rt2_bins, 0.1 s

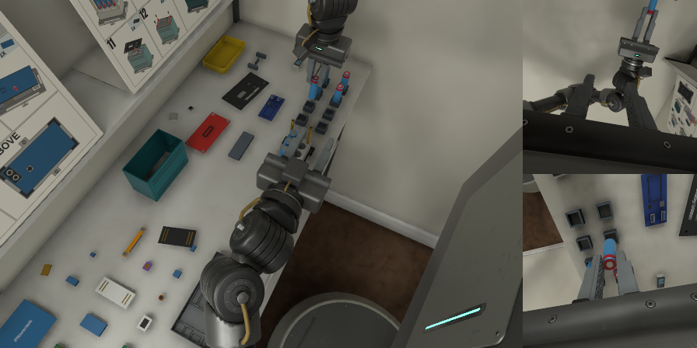R 474 -401 964, 0 0 -100, 99 12 0, 17. L 361 -165 1070, 13 -99 0, 99 13 0, 40. Base. Camera 239 205 1585, 27 -43 -86, -83 -56 2

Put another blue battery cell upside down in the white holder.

0 126 130 139 128 128 128 234 135 123 128 128 128 128 162 128 128 128
